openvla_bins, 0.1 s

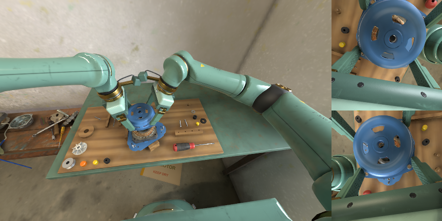R -61 7 453, -48 66 58, -24 -73 63, 96. L -142 25 442, 18 61 77, 27 73 -63, 99. Base. Camera 523, 0 -66 -75

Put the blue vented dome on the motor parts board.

130 122 124 128 128 128 208 130 122 124 128 128 128 218 128 128 128
